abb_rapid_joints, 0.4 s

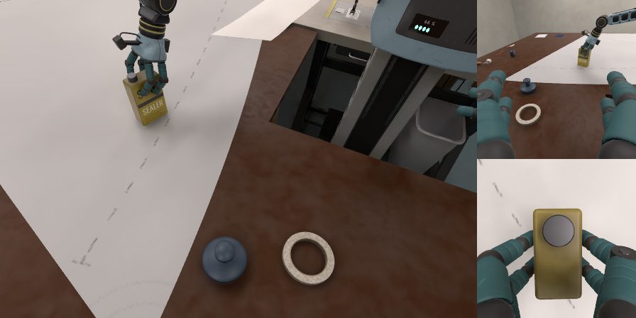R joints 63 102 -76 88 93 -55 98, 411 -643 872, 36 -14 -92, -36 -93 0, 38, tips 19 -26 130, 19 28 131, -19 28 131, -19 -26 131. L joints 16 24 -4 128 -90 69 -126, 436 50 1061, 27 -95 -13, -96 -26 -5, 112, tips 19 66 131, 19 -66 131, -19 -66 131, -19 66 131. Torso joints 631. Camera 862 -184 1363, -56 -22 -80, -41 91 4
T_ROB_R: MoveAbsJ [62.7,101.7,-75.8,87.5,92.7,-55.0,98.1], vmax, fine, tool0;
T_ROB_R: g_MoveTo 38.0;
T_ROB_R: Set_thumb [18.6,-26.0,130.3];
T_ROB_R: Set_index [18.6,28.2,131.4];
T_ROB_R: Set_middle [-18.6,28.1,131.4];
T_ROB_R: Set_ring [-18.6,-26.2,130.9];
T_ROB_L: MoveAbsJ [15.5,24.4,-4.3,127.6,-90.5,68.6,-126.3], vmax, fine, tool0;
T_ROB_L: g_MoveTo 111.7;
T_ROB_L: Set_thumb [18.6,66.1,131.0];
T_ROB_L: Set_index [18.6,-66.2,131.0];
T_ROB_L: Set_middle [-18.6,-66.2,131.0];
T_ROB_L: Set_ring [-18.6,66.2,131.0];
Set_torso [630.9];

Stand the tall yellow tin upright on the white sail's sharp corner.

T_ROB_R: MoveAbsJ [62.7,101.7,-75.9,87.5,92.7,-54.9,98.1], vmax, fine, tool0;
T_ROB_R: g_MoveTo 72.7;
T_ROB_R: Set_thumb [18.6,-57.9,131.1];
T_ROB_R: Set_index [18.6,54.6,130.4];
T_ROB_R: Set_middle [-18.6,54.6,130.4];
T_ROB_R: Set_ring [-18.6,-54.0,131.0];
T_ROB_L: MoveAbsJ [15.6,24.4,-4.3,127.6,-90.5,68.6,-126.3], vmax, fine, tool0;
